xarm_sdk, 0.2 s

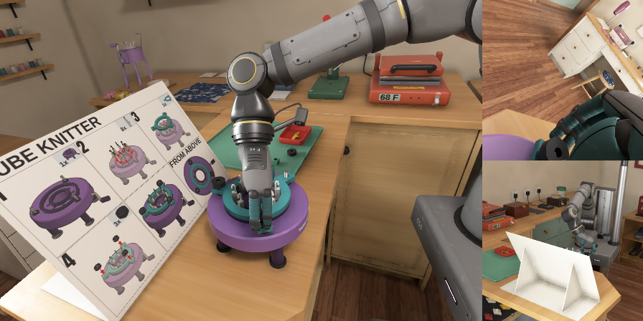R 481 129 122, 0 0 -100, -8 100 -1, 22, tips 13 21 105, 18 55 106, 3 56 106. Base. Camera 419 448 425, 23 -82 -52, -97 -20 -11
arm.set_servo_cartesian([481.2, 128.9, 122.5, -179.7, 0.1, -175.4])
arm.set_gripper_position(233)
arm.move_thumb(12.6, 20.9, 105.2)
arm.move_index(18.1, 55.5, 106.0)
arm.move_middle(2.9, 55.6, 106.1)
base.move(0.0, 0.0, 0.0)

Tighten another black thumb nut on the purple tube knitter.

arm.set_servo_cartesian([482.0, 129.2, 122.1, -179.7, 0.1, -185.4])
arm.set_gripper_position(75)
arm.move_thumb(13.6, 31.8, 102.2)
arm.move_index(17.1, 48.5, 104.0)
arm.move_middle(3.9, 52.6, 104.1)
base.move(0.0, -0.1, 0.0)
